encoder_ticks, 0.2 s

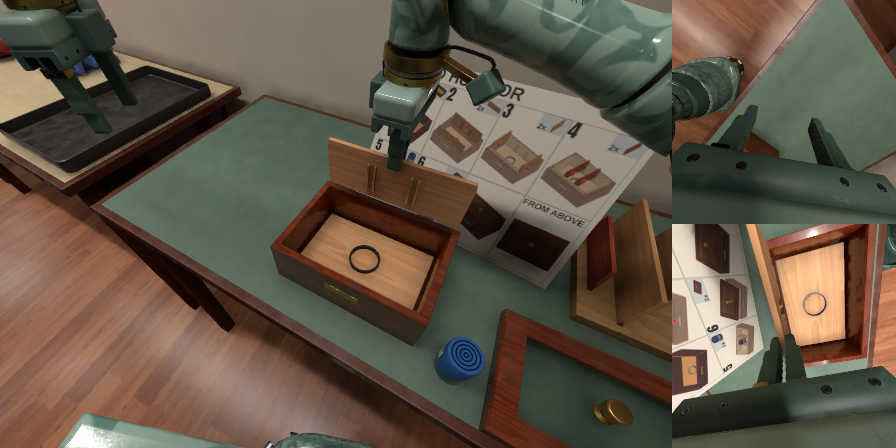R joints 105 11 -78 82 -138 132 133, 513 -20 214, 3 -3 -100, -94 34 -4, 6. L joints 118 63 -86 93 156 -143 8, 484 389 270, 0 0 -100, 99 17 0, 66. Torso joints 281. Base. Camera 166 14 471, 63 11 -77, 17 -99 0
3238,2170,1166,2980,481,3550,3560,6,3394,2763,1073,3101,3822,427,2134,66,281,0,0,2048

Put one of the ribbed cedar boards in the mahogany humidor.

3214,2166,1168,2980,468,3530,3578,0,3393,2763,1073,3101,3823,427,2133,66,281,0,0,2048
